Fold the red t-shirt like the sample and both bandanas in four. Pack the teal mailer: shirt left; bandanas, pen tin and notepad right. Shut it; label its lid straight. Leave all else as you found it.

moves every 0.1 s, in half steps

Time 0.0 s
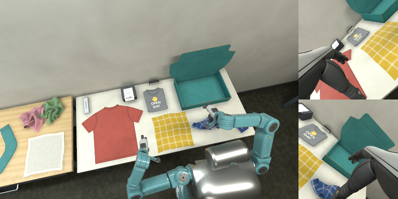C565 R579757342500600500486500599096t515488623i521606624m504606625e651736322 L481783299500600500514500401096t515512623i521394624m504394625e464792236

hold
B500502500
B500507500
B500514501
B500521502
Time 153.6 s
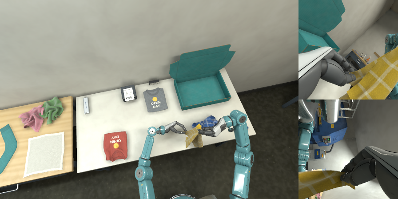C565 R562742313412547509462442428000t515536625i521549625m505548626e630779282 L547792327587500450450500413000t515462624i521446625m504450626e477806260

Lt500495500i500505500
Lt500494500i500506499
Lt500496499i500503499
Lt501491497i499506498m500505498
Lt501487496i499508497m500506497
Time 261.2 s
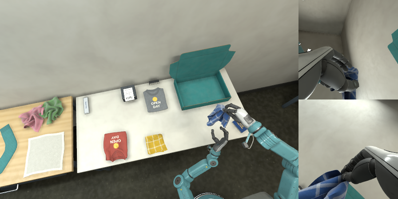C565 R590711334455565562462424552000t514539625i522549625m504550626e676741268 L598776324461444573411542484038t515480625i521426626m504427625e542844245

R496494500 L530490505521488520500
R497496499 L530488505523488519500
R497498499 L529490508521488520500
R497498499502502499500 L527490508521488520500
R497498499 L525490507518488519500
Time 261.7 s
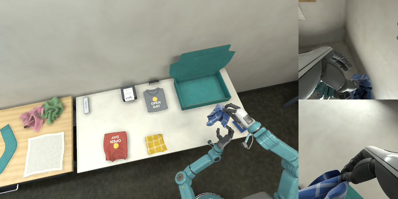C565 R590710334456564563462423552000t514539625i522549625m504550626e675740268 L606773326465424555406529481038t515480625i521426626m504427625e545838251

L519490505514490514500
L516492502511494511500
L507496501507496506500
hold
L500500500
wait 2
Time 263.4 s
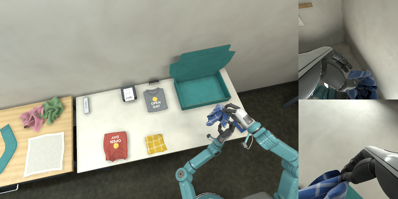C565 R589710334456564563462423552000t514539625i522549625m504550626e675740268 L605760331468419548406524478030t515476624i521431625m504431625e545829257

L496494506
hold
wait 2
Lt500494500i500505500m500504500
hold
Lt500494500i500505500m500504500
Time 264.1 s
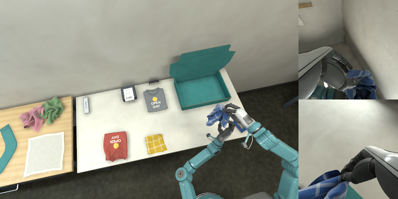C565 R589710334456564563462423552000t514539625i522549625m504550626e675740268 L604759331468419548406524478023t515472625i521434625m504433625e545828257

Lt500495500i500505500m500504500
Lt500496500i500505500m500504500
Lt500496500i500505500m500504500
Lt500495500i500505500m500504500
Li500505500m500504500
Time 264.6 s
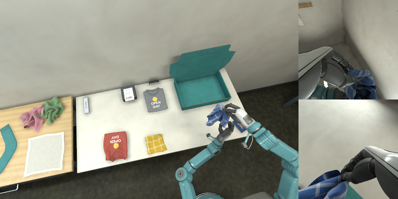C565 R589710334456564563462423552000t514539625i522549625m504550626e675740268 L604759331468419548406524478011t515466625i521441626m504439625e545828257

Lt500495500i500505500m500504500
Lt500495500i500506500m500504500
Lt500495500i500506500m500505500
Lt500495500m500505500
Lt500494499i500507498m500505500
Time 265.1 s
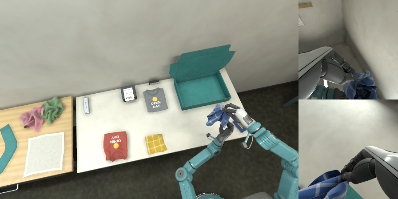C565 R589710334456564563462423552000t514539625i522549625m504550626e675740268 L604759331468419548406524478000t515461625i521447626m504446625e545828257

Lt500493499m500505500
Lt500497499i500505499m500505500
Lm500506500
Lt501493498i499506498m500502499
Lt501487496i499508497m500502498
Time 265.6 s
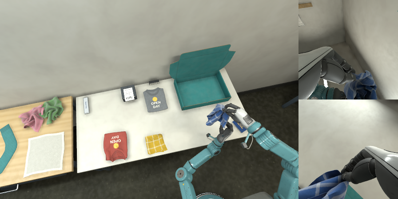C565 R589710334456564563462423552000t514539625i522549625m504550626e675740268 L604759331468419548406524478000t515462626i522450626m504451626e545828257

Lt501484495i498509496m500502497
hold
hold
hold
Lm501503499
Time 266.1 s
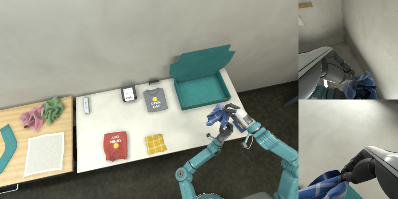C565 R589710334456564563462423552000t514539625i522549625m504550626e675740268 L604759331468419548406524478000t512461625i521452625m504450625e545828257

hold
hold
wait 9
R502500506 L499498496495504498500
R505502513 L496496495491506493500
R510504520498498501500 L493492492485508489500
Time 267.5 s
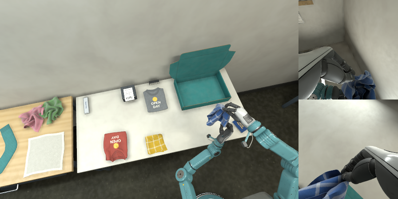C565 R590711335456564562462424552000t514539625i522549625m504550626e675741268 L603759331467422553406527480000t512461625i521453625m504450625e545829257

R512506523 L492490490481512486500
R514510524501498502500 L491488489479514485500e500508494
R515512526 L489486489478514483500e486492503
R515512526500498500500 L490486491476512484500e481486506
R515512526 L488488492476512484500
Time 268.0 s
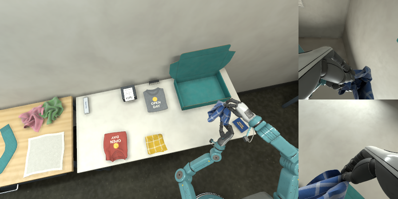C565 R594714342454564561462424552000t514539625i522549625m504550626e676744271 L601756329464440572408536484000t512461625i521453624m504450625e544831256

R514512524500498500500 L488486492476514484500
R515514522 L489488494476514484500
R515516520500498500500 L489486494476514484500i500505498
R514518518500496500500 L489486494476514484500
R514516518 L487486494476514484500
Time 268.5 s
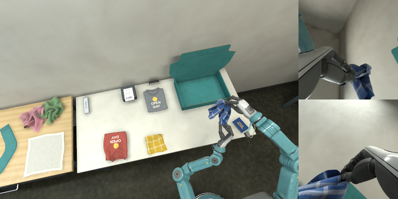C565 R598718348453564560461423551000t514539625i522549625m504550626e679747274 L598754328467463587413547487000t512461625i521454624m504450625e540825258

R515518516500498500500 L488486496476514484500
R514518514500498500500 L486484497478514483500
R516518513500498500500 L488484498478514483500
R516522513500496500500 L487484499476514484500e481466507
R518524512500496500500 L485482500476514484500e471456508
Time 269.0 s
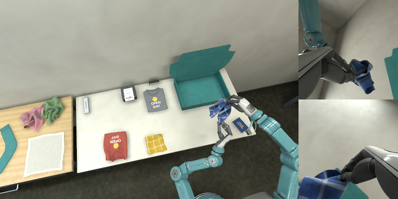C565 R602723351451564559459423550000t514539625i522549625m504550626e683752276 L594750327475487596419557486000t512461625i521454624m504450625e536818260

R520524511500496500500 L486482502476514484500e467450505
R518526512500496500500 L486482502476514484500e473456502
R517528510500496500500 L486482502476514484500
R517532510 L484484504476514484500
R516530508500496500500 L485484506476514484500
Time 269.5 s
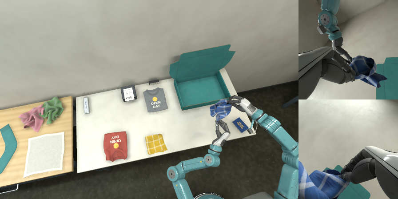C565 R606730354450564558458423548000t514539625i522549625m504550626e689757278 L591747328487511599426565483000t512461625i521454624m504450625e530807261

R516530508e524514501 L484482504478514483500
R514532507500496500500 L484482504476514484500
R510532504 L483482505476514484500
R506532504497496499500 L485482506476514484500
R505530502 L485484506476514484500
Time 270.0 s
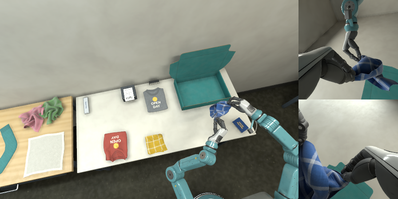C565 R609739356448565556456424547000t514539625i522549625m504550626e695761279 L588743329504533594434572477000t512461625i521454624m504450625e527800261

R503530501500496500500 L487484505478514483500
R502532499500494500500 L487484505478512483500
R501532497500494500500 L488484507476512484500
R501532497500494500500 L485484506476514484500
R500532496500494500500 L485486506478514483500
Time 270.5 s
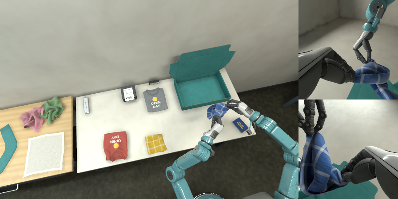C565 R610747355445564553454424545000t514539625i522549625m504550626e698767280 L585740331521551584442575469000t512461625i521454624m504450625e527793261

R500532494500494500500 L486486508478514483500
R498532490500496500500 L488486507476514484500
R498534490500496500500e516512498 L488486507477514486500
R497534488500494500500e516514498 L486486508477514486500
R497534488500494500500e516516498 L487486510478512483500
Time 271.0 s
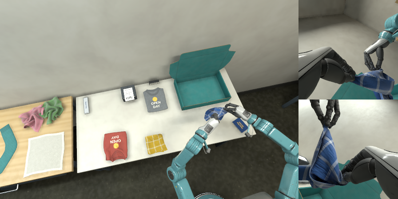C565 R609756352443564551452423543000t514539625i522549625m504550626e703771280 L582736332540563567448576460000t512461625i521454624m504450625e528787261

R495534487500494500500e513514499 L489488509478512483500
R495532487 L490490508479512485500e501470497
R496524489500496500500 L491490506485510489500e496470495
R496518491 L493492503488506492500e495478493
R498512494
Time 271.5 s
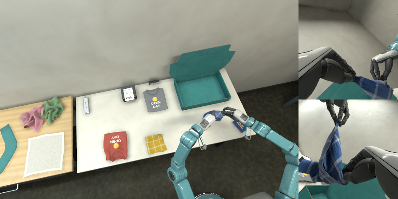C565 R608763349441564549451423541000t514539625i522549625m504550626e705774279 L580734333552567553453574452000t512461625i521454624m504450625e529780261

L499500503
hold
hold
hold
hold
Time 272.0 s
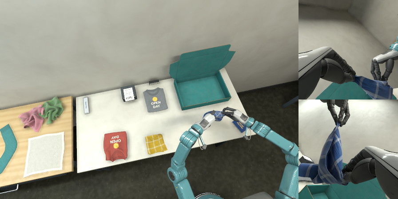C565 R608763349441564549451423541000t514539625i522549625m504550626e706774279 L580734333552567553453574452000t512461625i521454624m504450625e529779261

hold
hold
hold
hold
Rt502511496i499493497m500497498
Rt501502498i499503500m500505500
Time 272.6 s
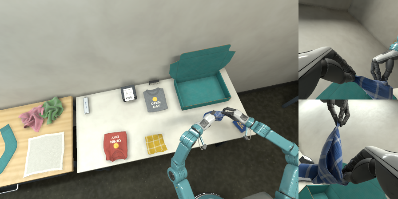C565 R608763349441564549451423541000t514539625i522549625m504550626e706774279 L580734333552567553453574452000t512461625i521454624m504450625e529779261

Rt501488500i500517502m500515501
Rt501480500i500522501m501520500
Rt501480500i499523499m501515499
Ri499513499m500513500 L500500500500502500500
Rt500495500m500507500
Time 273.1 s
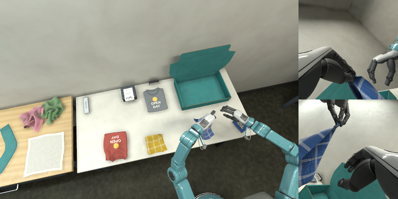C565 R608763349441564549451423541036t515520624i521573625m504570625e706774279 L580734333552567553453574453000t512461625i521454624m504450625e529779261

Rt500499500
hold
hold
hold
hold
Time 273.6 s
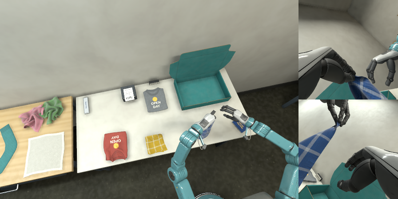C565 R608763349441564549451423541040t515519624i521574626m504574625e706774279 L580734333552567553453574453000t512461625i521454624m504450625e529779261

hold
hold
hold
hold
R504500499
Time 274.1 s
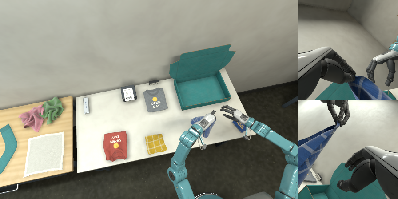C565 R608763349441564549451423541040t515519624i521574626m504574625e706774279 L580734333552567553453574453000t512461625i521454624m504450625e529779261

R514498492
R526498483
R537498474
R544502469500498500500
R547512468501492502500
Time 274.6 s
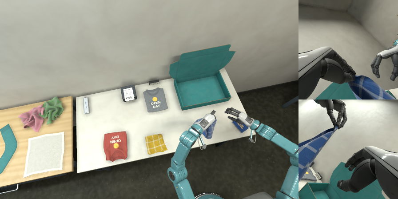C565 R615763344441564549451423541040t515519624i521574626m504574625e713776275 L580734333552567553453574453000t512461625i521454624m504450625e529779261

R543528468501486502500
R539546469501484504500 L500500500
R532558472501482504500
R523560476501482504500
R515560479502484506500
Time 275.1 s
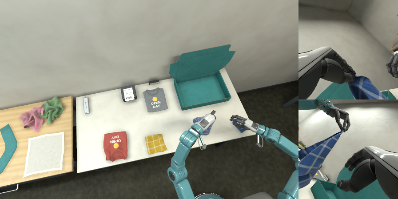C565 R625774336433561541448421532040t515519624i521574626m504574625e725786269 L580734333552567553453574453000t512461625i521454624m504450625e529779261

R510560483502484506500
R508556488503484503500
R505546491503488503500
R502534495501492504500
hold
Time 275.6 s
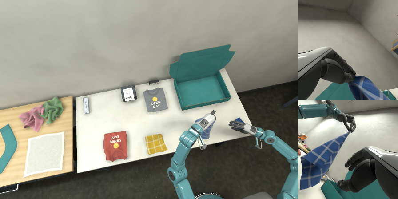C565 R626787333426557535448418524040t515519624i521574626m504574625e726802267 L580734333552567553453574453000t512461625i521454624m504450625e529779261

hold
R500500500
hold
hold
hold
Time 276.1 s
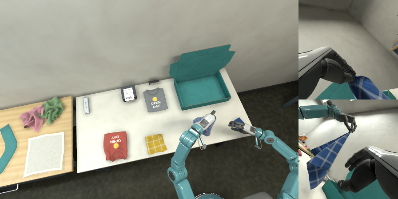C565 R626788333426557534448418524040t515519624i521574626m504574625e726803267 L580734333552567553453574453000t512461625i521454624m504450625e529779261

hold
hold
hold
hold
hold
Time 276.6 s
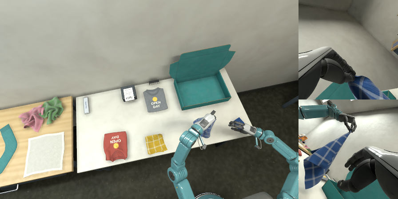C565 R626788333426557534448418524040t515519624i521574626m504574625e726802267 L580734333552567553453574453000t512461625i521454624m504450625e529779261

hold
hold
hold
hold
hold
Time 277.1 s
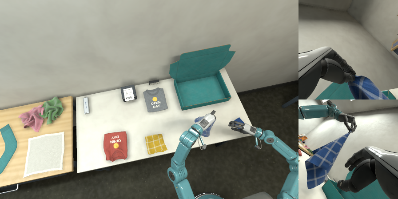C565 R626788333426557534448418524040t515519624i521574626m504574625e726802267 L580734333552567553453574453000t512461625i521454624m504450625e529779261

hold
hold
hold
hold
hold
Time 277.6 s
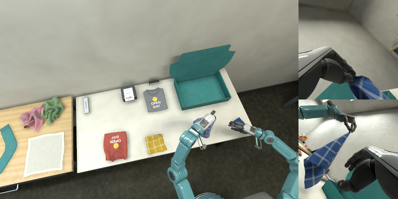C565 R626788333426557534448418524040t515519624i521574626m504574625e726802267 L580734333552567553453574453000t512461625i521454624m504450625e529779261

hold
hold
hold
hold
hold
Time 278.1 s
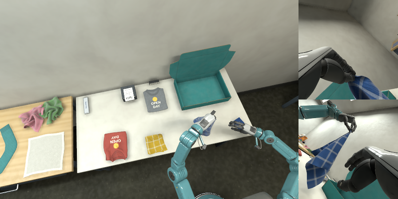C565 R626788333426557534448418524040t515519624i521574626m504574625e726802267 L580734333552567553453574453000t512461625i521454624m504450625e529779261

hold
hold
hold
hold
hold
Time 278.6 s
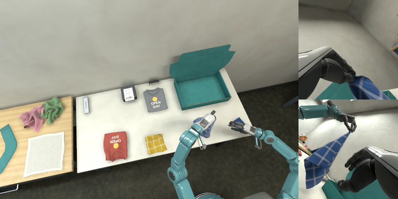C565 R626788333426557534448418524040t515519624i521574626m504574625e726802267 L580734333552567553453574453000t512461625i521454624m504450625e529779261

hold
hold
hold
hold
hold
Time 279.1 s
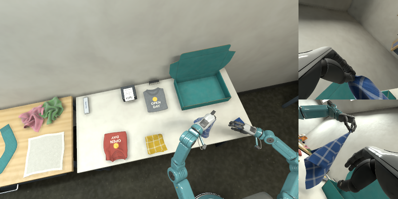C565 R626788333426557534448418524040t515519624i521574626m504574625e726802267 L580734333552567553453574453000t512461625i521454624m504450625e529779261

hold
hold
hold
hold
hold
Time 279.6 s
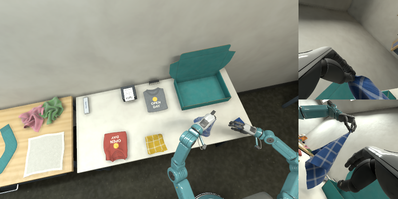C565 R626788333426557534448418524040t515519624i521574626m504574625e726802267 L580734333552567553453574453000t512461625i521454624m504450625e529779261

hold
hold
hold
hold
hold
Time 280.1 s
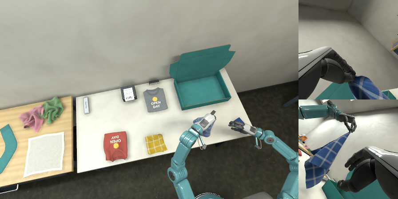C565 R626788333426557534448418524040t515519624i521574626m504574625e726802267 L580734333552567553453574453000t512461625i521454624m504450625e529779261

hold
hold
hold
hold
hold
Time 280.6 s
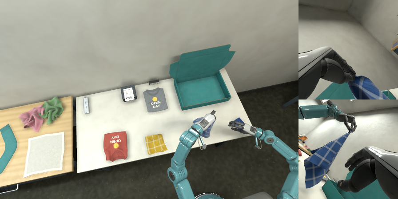C565 R626788333426557534448418524040t515519624i521574626m504574625e726802267 L580734333552567553453574453000t512461625i521454624m504450625e529779261

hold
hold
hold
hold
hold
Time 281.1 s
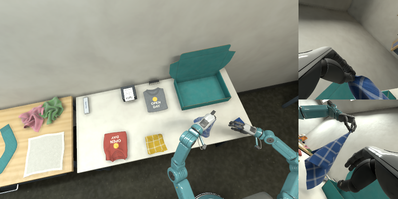C565 R626788333426557534448418524040t515519624i521574626m504574625e726802267 L580734333552567553453574453000t512461625i521454624m504450625e529779261

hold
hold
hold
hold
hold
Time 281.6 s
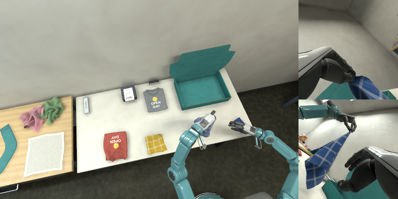C565 R626788333426557534448418524040t515519624i521574626m504574625e726802267 L580734333552567553453574453000t512461625i521454624m504450625e529779261

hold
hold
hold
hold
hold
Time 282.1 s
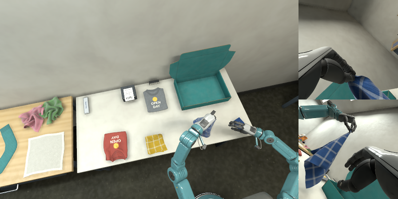C565 R626788333426557534448418524040t515519624i521574626m504574625e726802267 L580734333552567553453574453000t512461625i521454624m504450625e529779261

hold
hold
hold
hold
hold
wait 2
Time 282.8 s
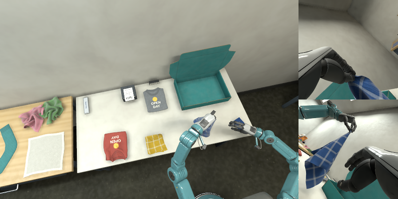C565 R626788333426557534448418524040t515519624i521574626m504574625e726802267 L580734333552567553453574453000t512461625i521454624m504450625e529779261

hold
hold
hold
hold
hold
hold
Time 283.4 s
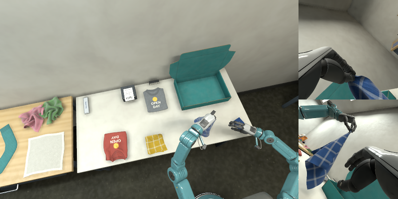C565 R626788333426557534448418524040t515519624i521574626m504574625e726802267 L580734333552567553453574453000t512461625i521454624m504450625e529779261

R499500498494498502500t500502500i500499500 L499498496
R499500496489496504500t500507499i500496499m500498499 L497496493500502500500
R497502493481494507500t500503500i500497500m500498500 L496492489500506500500
R498502490478494509500t500505499i500496499 L495490487500508500500
R498502490474494510500t501510498i500493499m500496499 L494490485500508500500
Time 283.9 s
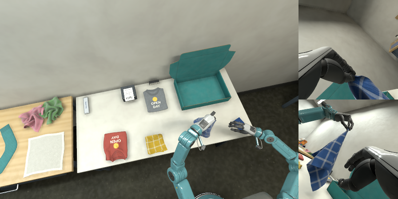C565 R626788331422557524451419532033t515524624i521571625m504573625e726803267 L579733331554567551451574454000t512461625i521454624m504450625e529778260

R496502489472492511500t500501500i500499500m500499500 L494490485500506500500
R494502490472492511500t499496501i500502501e499498503 L494492485500508500500
R494502490472492511500 L494490485500508500500
R496502489472492511500 L494490485499508498500
R494504490472492511500 L496490484500508500500
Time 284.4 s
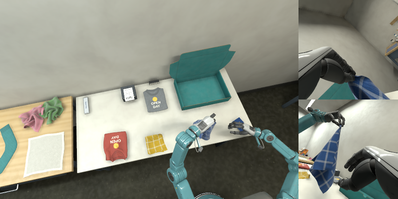C565 R624788327415552504456425549033t515523624i521571626m504571625e725804268 L578730327558567547448575458000t512461625i521454624m504450625e528777260

R492504490470492512500 L497492486500508500500
R492504490470492512500 L497492486500508500500
R492504490472494511500e493516503 L495492487500508500500
R492506490472494511500 L495490487500508500500
R490506491472492511500 L496492489498508501500
